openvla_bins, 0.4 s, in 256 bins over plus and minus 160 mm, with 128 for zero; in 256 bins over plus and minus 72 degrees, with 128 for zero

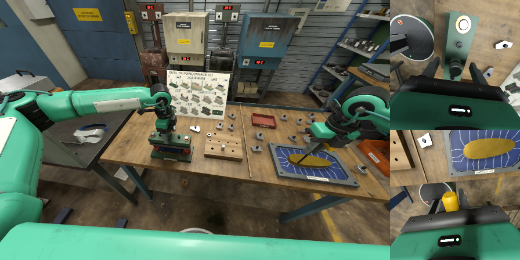R 430 76 480, 0 69 72, 100 5 -4, 19. L -124 22 622, 1 70 71, 15 -71 69, 76. Base. Head 3 46. Camera 616, 0 -70 -72

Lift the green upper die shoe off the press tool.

128 128 128 128 128 128 26 127 141 141 128 128 128 176 128 128 128 128 128
